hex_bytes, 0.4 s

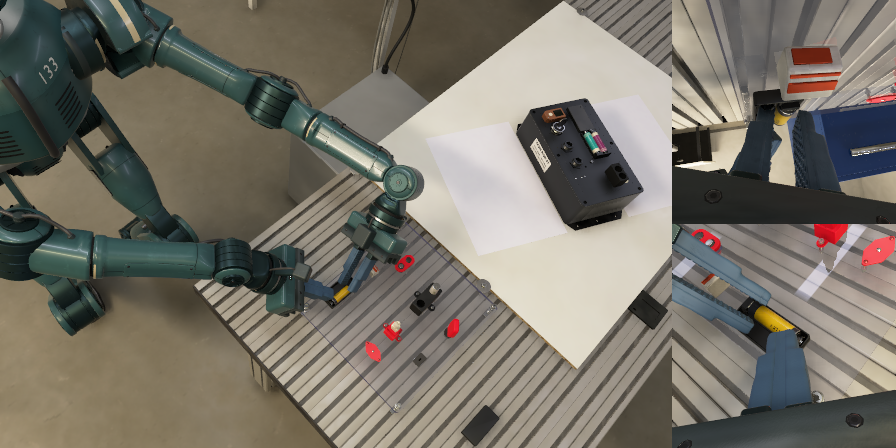R 76 977 364, 76 65 2, 2 0 -100, 0. L 121 983 390, -40 63 -67, 64 -33 -70, 16. Camera 1006, 9 88 46, 100 -10 0

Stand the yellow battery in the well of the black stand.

800800800800800800FF380380E8038128067F4FFC
